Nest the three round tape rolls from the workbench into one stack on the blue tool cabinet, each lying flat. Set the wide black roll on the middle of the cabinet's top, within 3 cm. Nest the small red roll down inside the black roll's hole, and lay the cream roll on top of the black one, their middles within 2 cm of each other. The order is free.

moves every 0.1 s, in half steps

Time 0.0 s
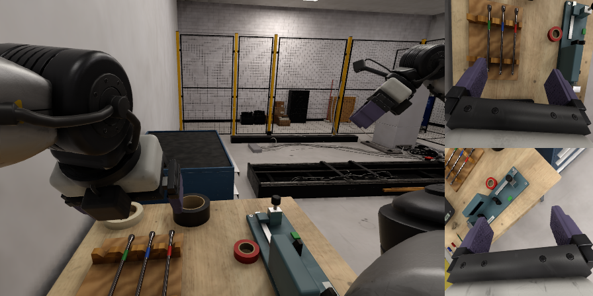C518 R582527389439578514542517589094e677537374 L471542317503581559600493505094e465504208

R500500500500500500480
R489508485 L496490502499498504500
R470522460501502498500 L489476502499496509500
R451534437503504495500 L484464501498494513500
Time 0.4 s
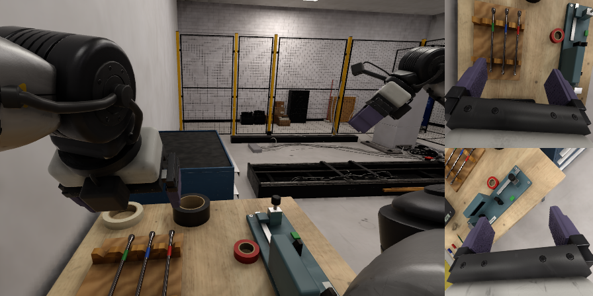C518 R578530384440579515543516589085e675538375 L469539317498581559600497507094e465503208

R443540424503506495500 L483458503497494515500
R443544417503506495500 L487454505496494517500
R446546414505506493500 L488452506497494518500
R447544412505508493500 L488450506499492519500
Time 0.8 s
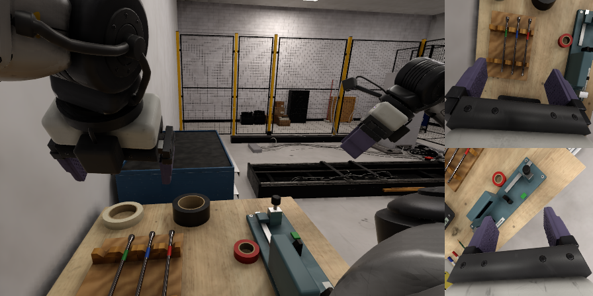C518 R567539366445581520548511587074e664540377 L467529318485581556599510512094e465499210

R451544410505508493500 L490448508499492519500
R454544408505508493500 L494446508499492519500
R457544407505508493500 L496446509500494517500
R462544403503508492500 L499448509503494517500
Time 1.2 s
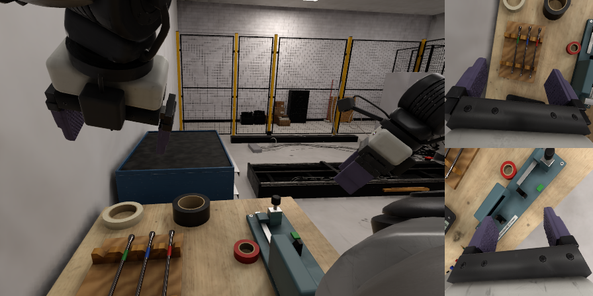C518 R557549347450582527554506584074e646540378 L465518320472579555596522517094e465493214

R466544401503506492500e404482492 L502450508503494517500
R470542403503506495500e408462489 L504452508501494516500
R474540411503506495500e413448488 L506456509503496514500
R480536420502504497500e416462478 L506462509502496511500
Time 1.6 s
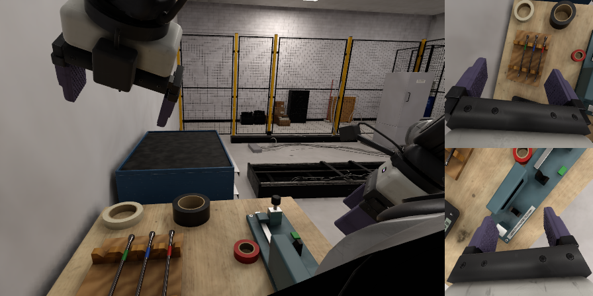C518 R551557328455583531558501581074e626534376 L466509321461574555592533521094e465488217

R483530433502504497500e429462480 L507466507503496509500e501480513
R489520453e449462482 L505476506503498507500
L502490504
R499500497
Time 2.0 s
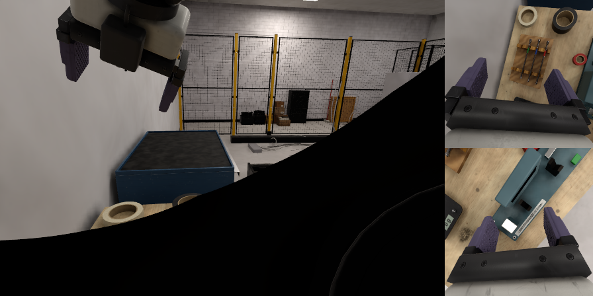C518 R549561320456583533559500581074e615527372 L467504322458572555591536523094e465484219

hold
hold
R500500500 B501500502
B505500509
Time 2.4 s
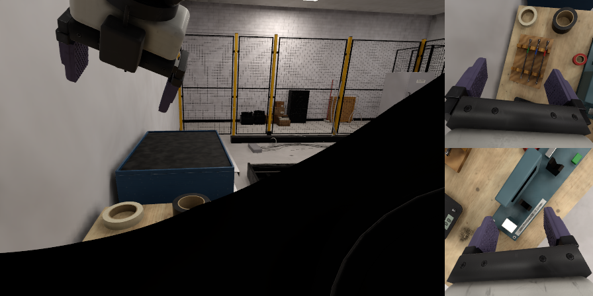C518 R549561320456584532559500581074e615528372 L467504322458572555590536523094e465484219

B511500518
B518500528
L499500502 B524499537
B529498545
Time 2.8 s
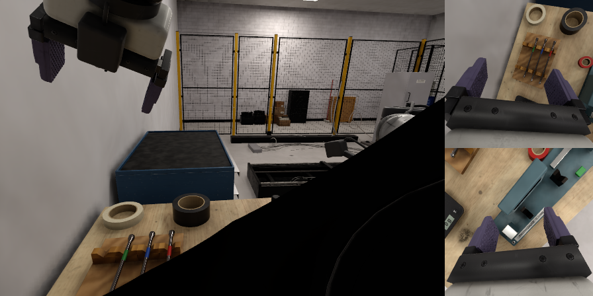C518 R543561323453584528551500586074e606528380 L461504318453572551588536531094e468484216

B534497552
B539495559
B544493566
B548490572
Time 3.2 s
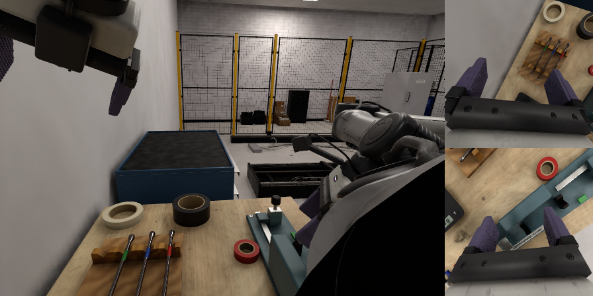C518 R533561331449584519535500594074e586528397 L453504312445572542581536546094e477484212

B551486577
B553483580
B555480583
B555475585
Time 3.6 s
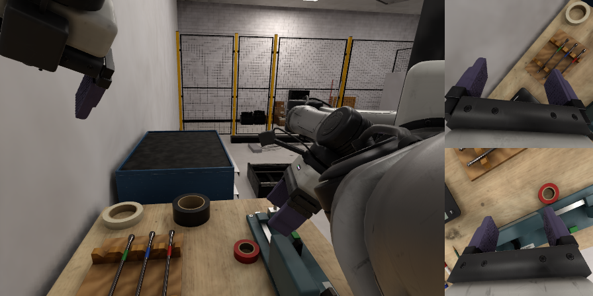C518 R522561340446584507512500599074e558528416 L449504302436572528568536564094e495484211

B554471585
B551469584
B548467583
B544465582
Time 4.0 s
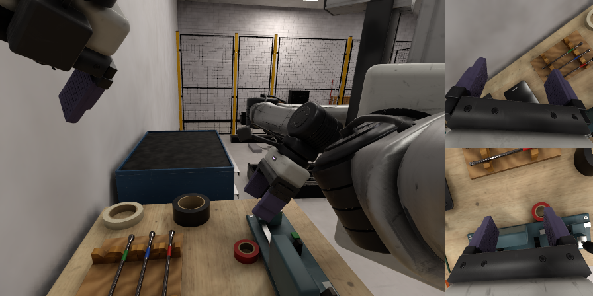C518 R514561348446584493488500599074e530528431 L453504294431572512550536579094e519484216

B539464577
B534465573
B530467568
B525469562
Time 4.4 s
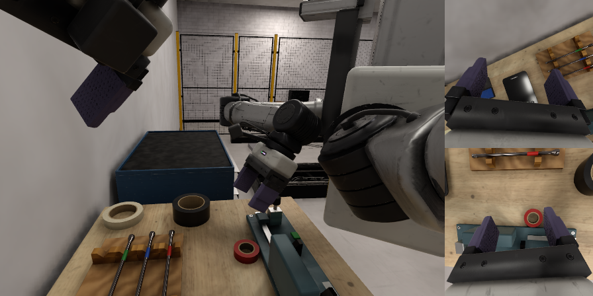C518 R511561354448584482467500595074e508528438 L463504288430572497533536587094e544484226

B520471555
B516475547
B512480539
B508484530
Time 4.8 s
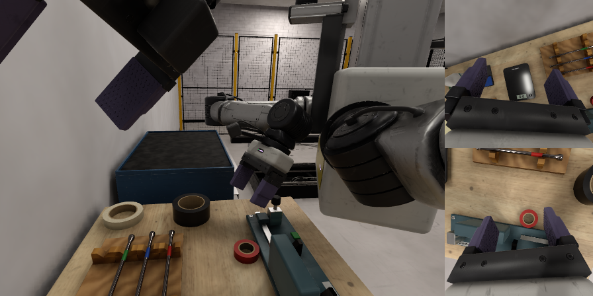C518 R511561357451584475455500589074e496528439 L472504285431572488521536591094e561484235

B506489521
B504494511
hold
hold
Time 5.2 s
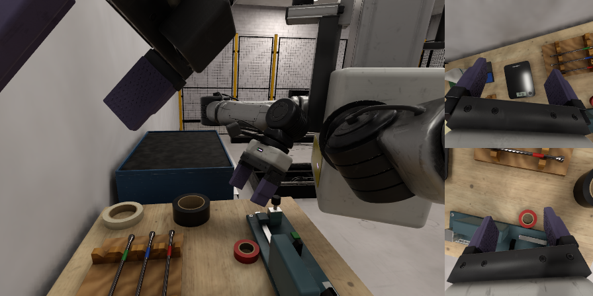C518 R511561357452584474453500588074e493528440 L474504285432572486519536592094e566484238

hold
hold
hold
E493504
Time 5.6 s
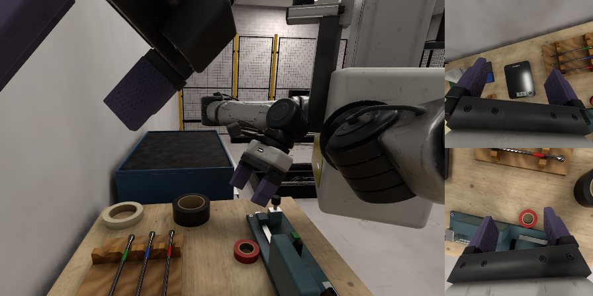C518 R512561357452584474453500588074e493528440 L474504285432572486519536592094e566484238

E471517
E439536
E411553
E400559
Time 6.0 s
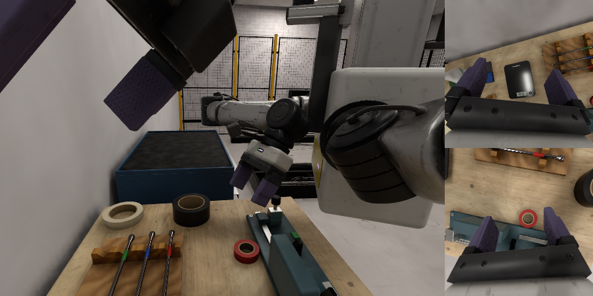C518 R512561357452584474453500588074e493528440 L474504285432572486519536592094e566484238

E412552
E442534
hold
hold
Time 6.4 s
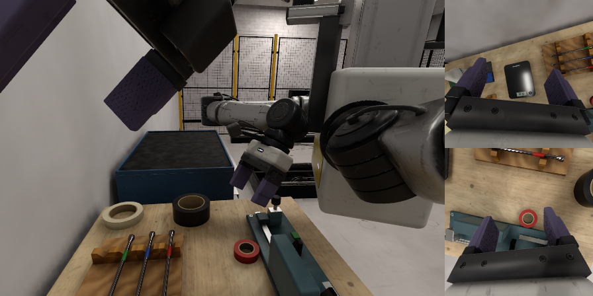C518 R512561357452584474453500588074e493528440 L474504285432572486519536592094e566484238

hold
hold
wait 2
R502530506
R505562509500502500500
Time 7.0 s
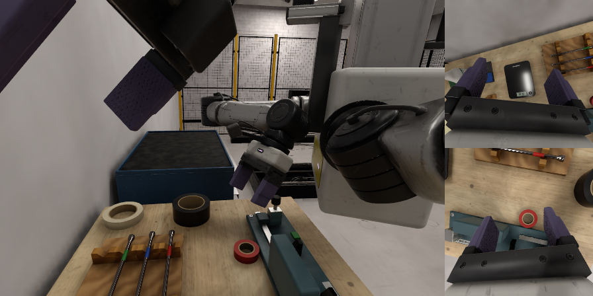C518 R512563357452584474453500588074e493529440 L474504284432572486519536592094e566484238

R507578512500504500500
R507578514500504500500
R505572515
R504560511500502500500
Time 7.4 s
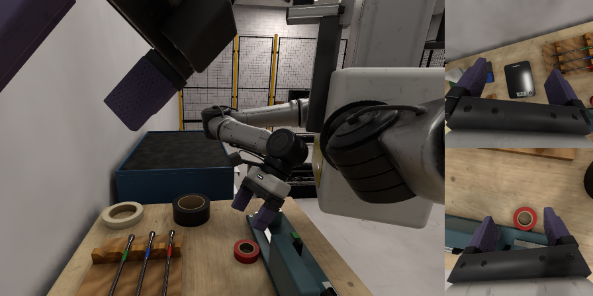C518 R513579360451584475455500589074e494539442 L474504285432572486519536592094e566484238

R502534506
hold
hold
hold
hold
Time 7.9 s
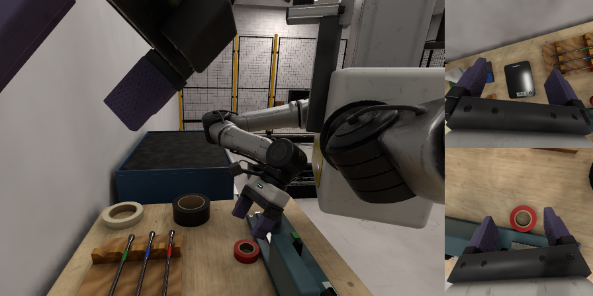C518 R513583361451584476456500590074e494542443 L474504285432572486519536592094e566484238

R496524499e501508504
R489548498e504518505
R489556498
R490550497
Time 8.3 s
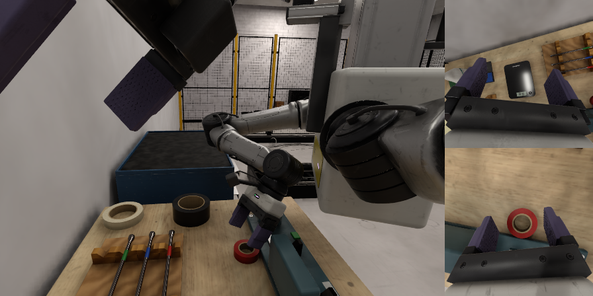C518 R511591361451584476456500590074e495545443 L474504285432572486519536592094e566484238

R495542498
R495536498500500500460
R497530499500500500460
R497522499500500500460
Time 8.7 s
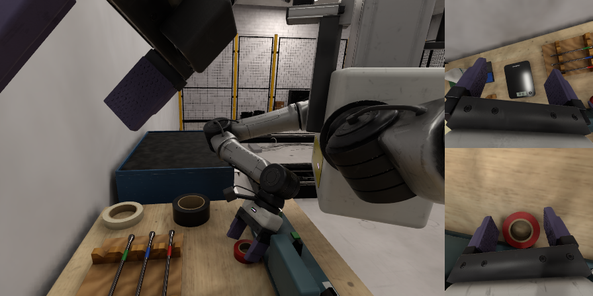C518 R510599360451584476456500590074e496550444 L474504285432572486519536592094e566484238

R498512501
hold
R500500500500500500460
R500500500500500500490
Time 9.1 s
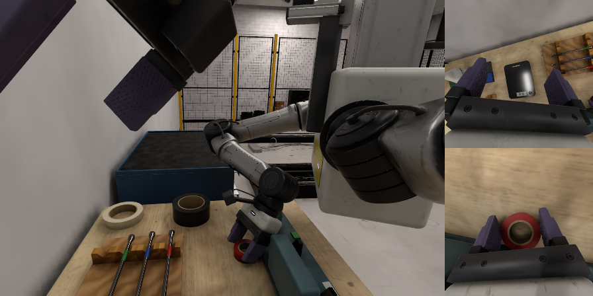C518 R510601360451584476456500590060e497551444 L474504285432572486519536592094e566484238

R502500499500500500490
R500496500500500500490
R500482500
R500462500e492472496
R500444500
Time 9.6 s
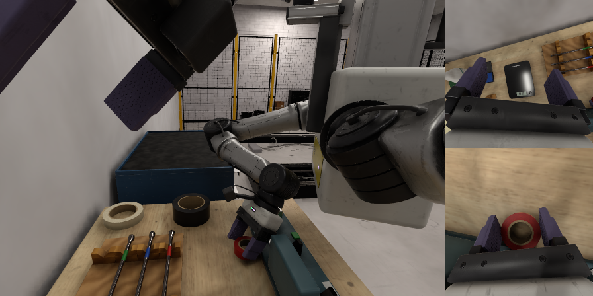C518 R510597360451584476456500590060e496548444 L474504285432572486519536592094e566484238

R499434498
R500424500
R500422500
R498448501e495464498
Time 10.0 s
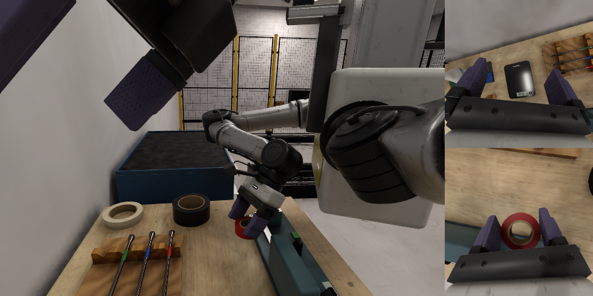C518 R510582360451584476456500590060e494540443 L474504285432572486519536592094e566484238

hold
hold
hold
R475496526500504500500
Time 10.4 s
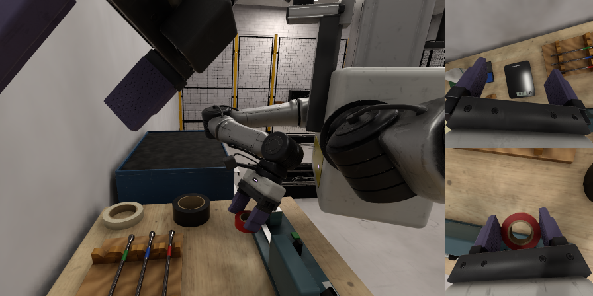C518 R510579360451584476456500590060e494538443 L474504285432572486519536592094e566484238

R452492554500508500500
R433490578500510500500
R426492584500512500500e526478606
R423490586500514500500e532478605
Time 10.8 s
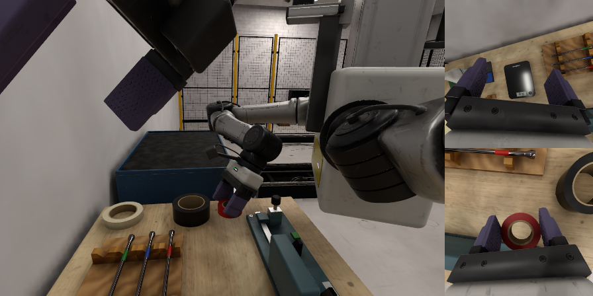C518 R498578374450584479462500592060e498535462 L474504285432572486519536592094e566484238

R423490588500516500500e537478601
R427490591500516500500
R425490593500518500500
R427488593500518500500
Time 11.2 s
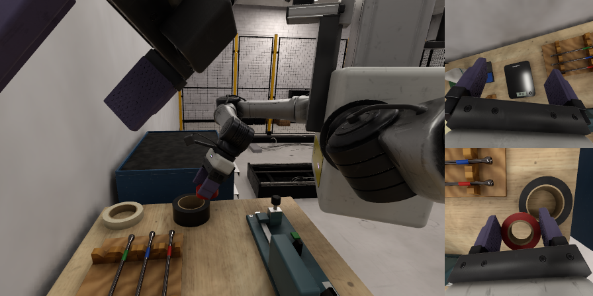C518 R482576393448584485473500596060e506531481 L474504285432572486519536592094e566484238

R430488594501518502500e545480571
R433490597501520502500
R436490598500520500500
R438488599500522500500
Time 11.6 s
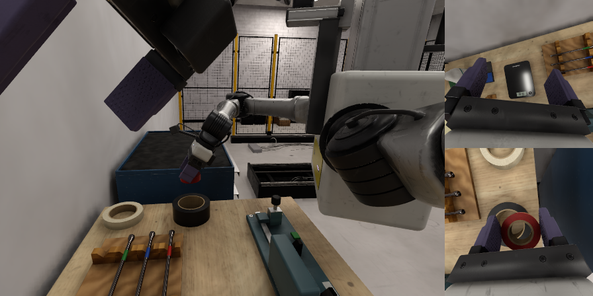C518 R468573413446584492486500599060e516528495 L474504285432572486519536592094e566485238

R440490603500522500500e542486544
R445488605500522500500
R449488606500522500500
R454490606501522502500
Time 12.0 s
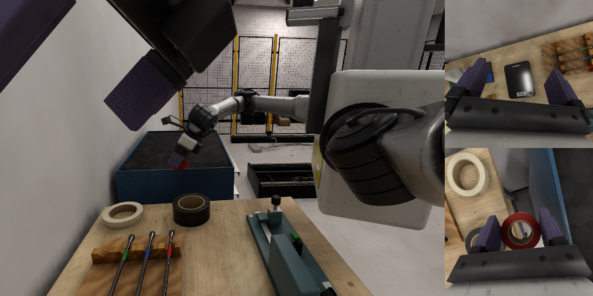C518 R456571435446584501502501600060e525526504 L474504285432572486519536592094e566485238

R456490608501522502500
R460490612500522500500e536490529
R465490613502522499500e532488524
R469490613502522499500e534492524
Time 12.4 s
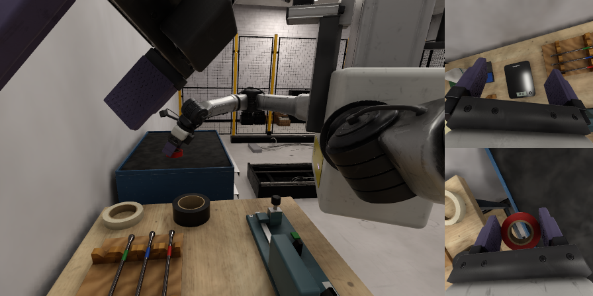C518 R448569458446584510518500598060e532525510 L474504285432572486519536592094e566484238

R473492614500522500500e531496521
R477488617500522500500
R479488616500520500500
R482488615501518502500
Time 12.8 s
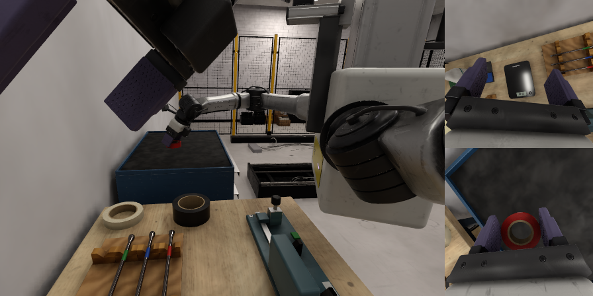C518 R442567482449584517533500594060e538524513 L474504285432572486519536592094e566484238

R485490616501518502500
R489490617500518500500
R489490617502518499500e513490506
R491490616502516499500
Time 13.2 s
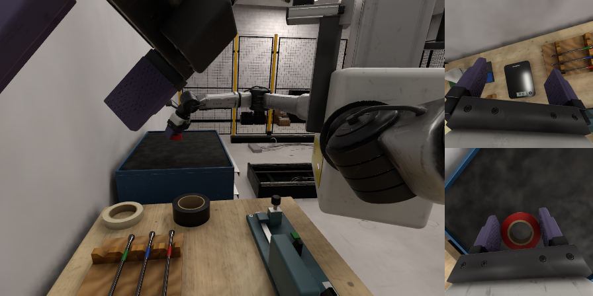C518 R440565507451584524545500589060e542524516 L474504285432572486519536592094e566484238

R493488615501516502500
R495490610501514502500
R497490603500512500500
R498492588500510500500
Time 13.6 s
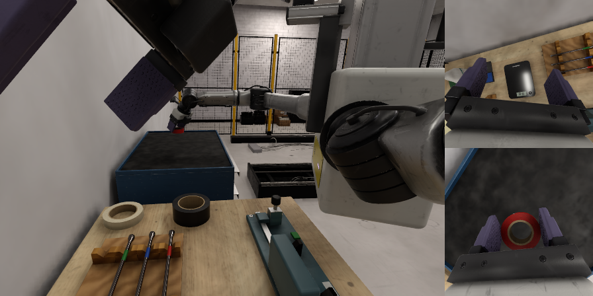C518 R439563530454584529553501585060e542524516 L474504285432572486519536592094e566484238

R498494571500508500500
R499496539
R498498513
hold
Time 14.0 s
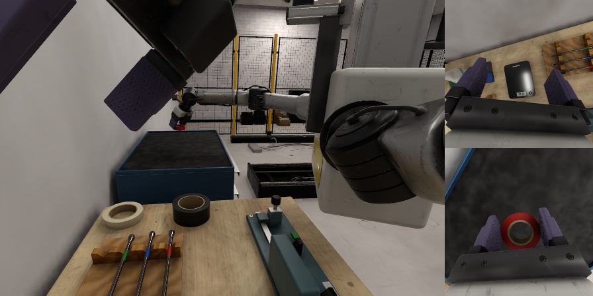C518 R439562540455584530556501583060e541524515 L474504285432572486519536592094e566484238

hold
hold
hold
R501526497
R501554497
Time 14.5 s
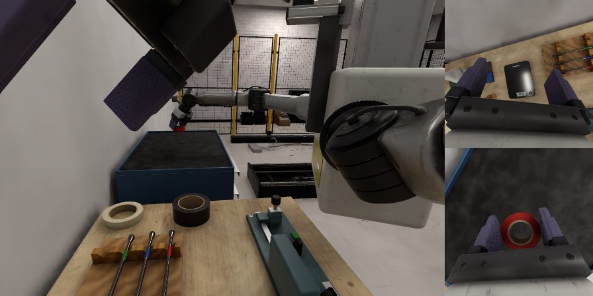C518 R439565540455584530556500583060e541525515 L474504285432572486519536592094e566484238

R501570497
R501566497
R501560497
R502550499
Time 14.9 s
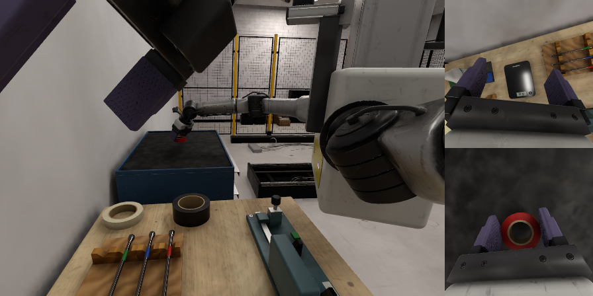C518 R439579539455584530556501583060e540531515 L474504285432572486519536592094e566484238

R500542500
R500534500
R500526500
R501518502502500499520
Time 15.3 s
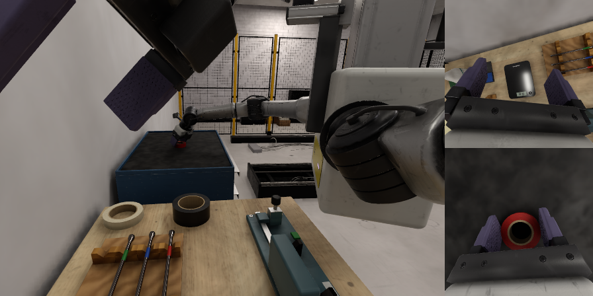C518 R439585539455584530556500583060e540534514 L474504285432572486519536592094e566484238

hold
R500504500500500500500
hold
hold
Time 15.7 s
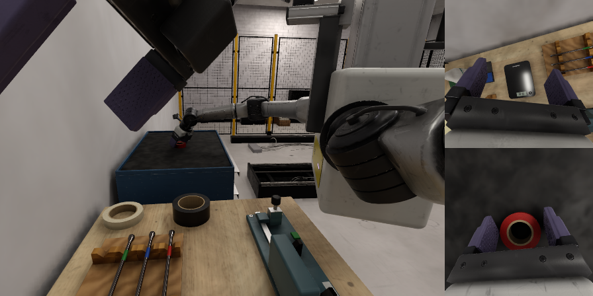C518 R439586539455584530556500583078e540535514 L474504284432572486519536592094e566484238

hold
hold
hold
hold
R502478499
